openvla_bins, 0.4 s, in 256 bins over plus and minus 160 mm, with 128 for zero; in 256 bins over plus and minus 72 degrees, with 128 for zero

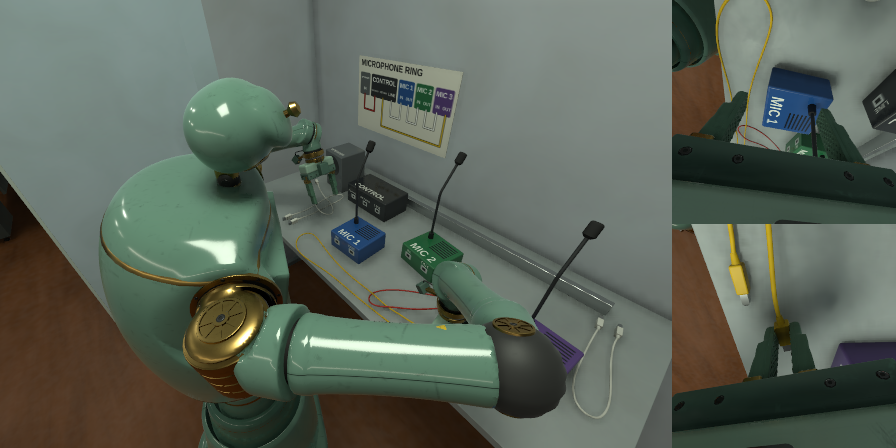R 268 288 711, 14 83 53, 66 -48 57, 15. L -38 -96 1024, 24 90 36, 76 -40 51, 80. Base. Camera 1507, -2 -80 -60

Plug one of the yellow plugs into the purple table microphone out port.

149 134 106 125 83 97 18 128 128 128 128 128 128 185 128 128 128
